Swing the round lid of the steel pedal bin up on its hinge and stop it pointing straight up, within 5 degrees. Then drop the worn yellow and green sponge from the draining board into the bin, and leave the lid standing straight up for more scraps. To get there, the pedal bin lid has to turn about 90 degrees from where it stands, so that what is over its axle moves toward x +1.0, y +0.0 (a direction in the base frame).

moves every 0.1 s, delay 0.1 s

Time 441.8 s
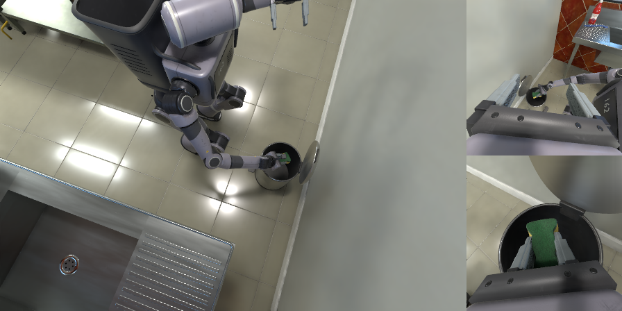C573 R575840347564572528540500408041e478764328 L551666418512547412401511493094e564701501

R500500500500500500540
R500500500500500500540
R500500500500500500540
R500500500500500500540
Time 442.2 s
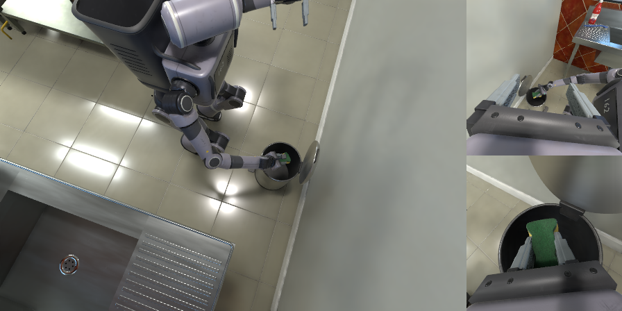C573 R575840347564572528540500408041e478764328 L551666418512547412401511493094e564701501

R500500500500500500518
hold
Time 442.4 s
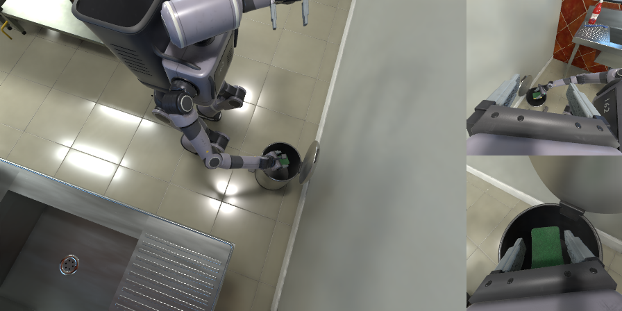C573 R575840347564572528540500408081e478764328 L551666418512547412401511493094e564701501

R500499500500500500512
R499493500
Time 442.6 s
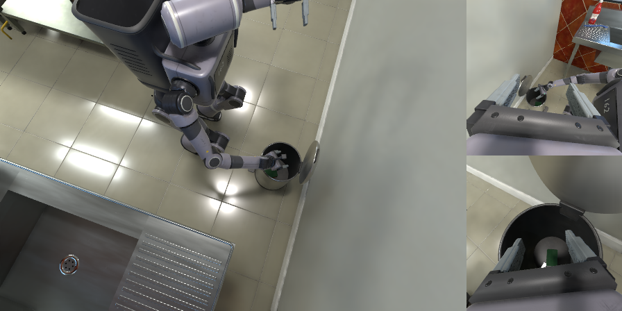C573 R575840347564572528540500408083e478764328 L551666418512547412401511493094e564701501

R498485499
R496476498
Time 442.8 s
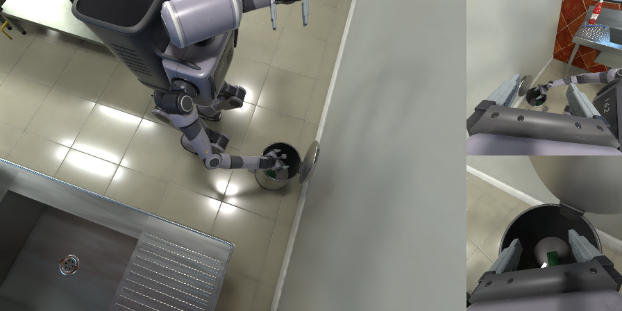C573 R575839347564572528540500408094e478764327 L551666418512547412401511493094e564701500

R494468496
R490461493
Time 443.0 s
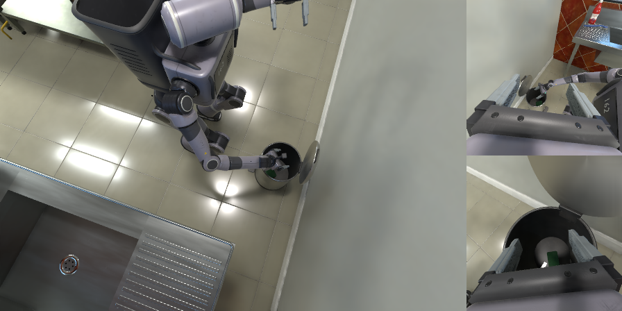C573 R575834346564572528540500408094e475763324 L551666418512547412401511493094e564701500

R486457489
R481458487
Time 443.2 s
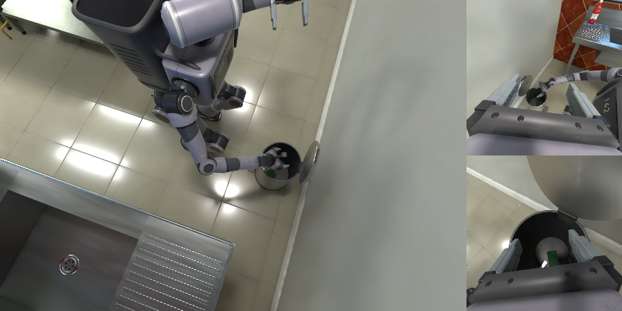C573 R573826345564572527540500408094e471761319 L551666418511547412401511493094e564701500

R479461486
R480466486
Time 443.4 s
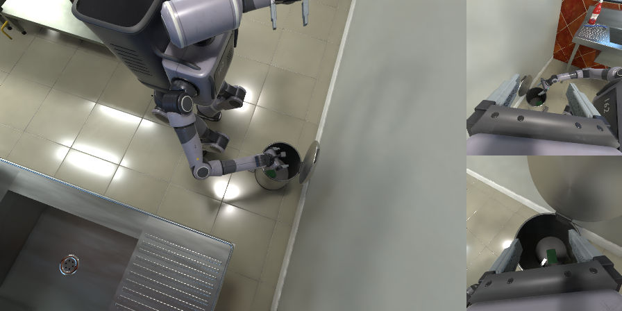C573 R569817342564572527539500408094e466757313 L551666418511547412401511493094e564701501

R482472488
R486480491
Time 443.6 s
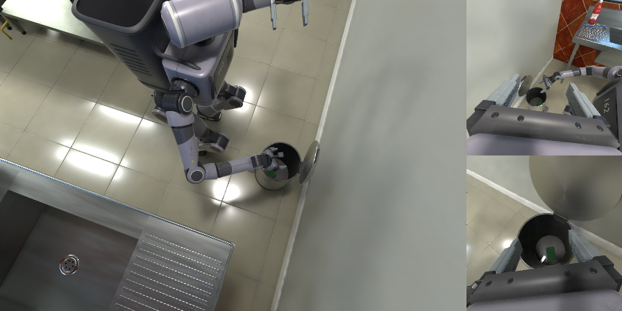C573 R565809339564572527539500408094e461754309 L551666418511547412401511493094e564701501

R491487493
R495494496
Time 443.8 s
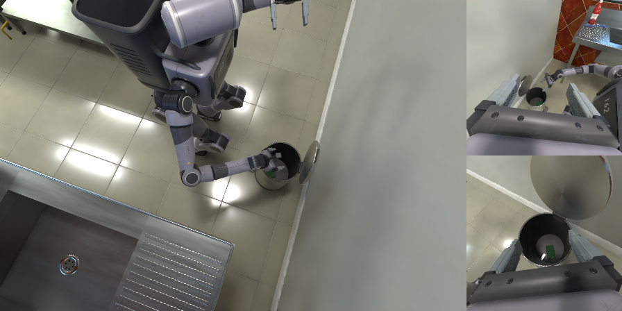C573 R561804337564572527540500408094e457751306 L551666418511547412401511493094e564701501

hold
hold
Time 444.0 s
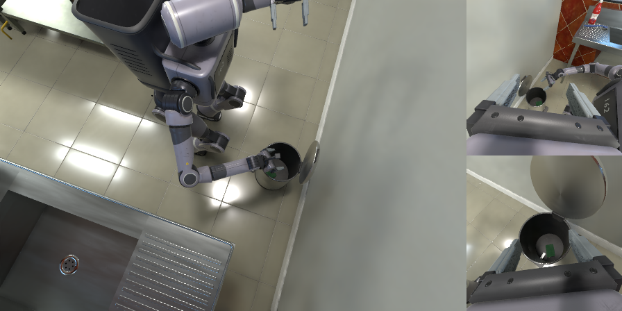C573 R560802336564572528540500408094e456749305 L551666418512547412401511493094e564701501

hold
hold
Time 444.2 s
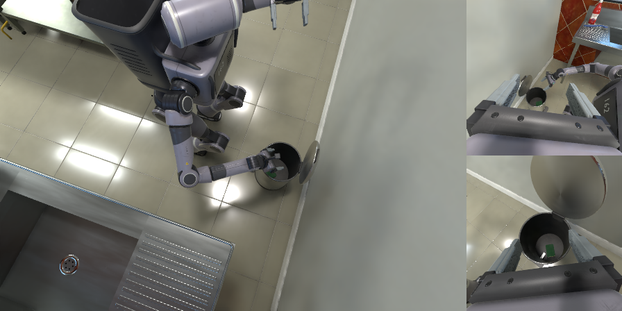C573 R560802336564572528540500408094e456749304 L551666418512547412401511493094e564701500

hold
hold
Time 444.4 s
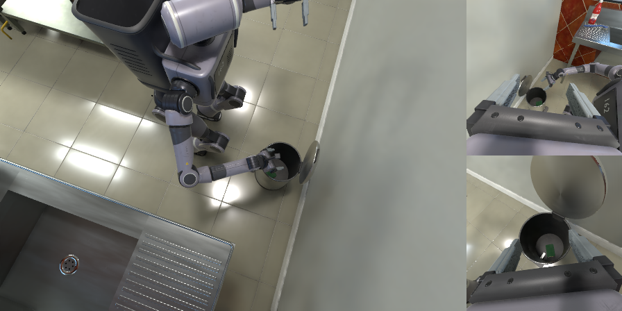C573 R560802336564572528540500408094e456749304 L551666418512547412401511493094e564701500

hold
hold
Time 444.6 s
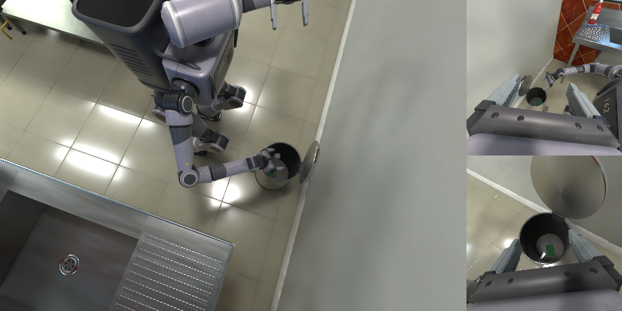C573 R560802336564572528540500408094e456749305 L551666418512547412401511493094e564701500

hold
hold
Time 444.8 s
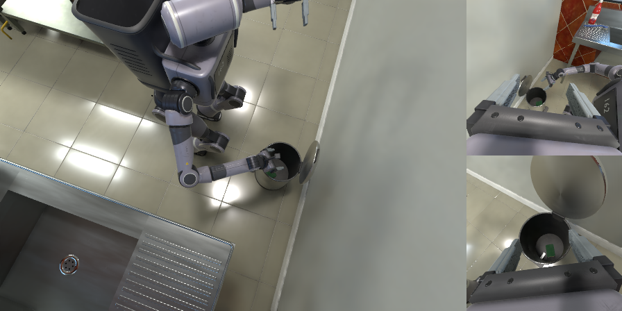C573 R560802336564572528540500408094e456749305 L551666418512547412401511493094e564701500

done
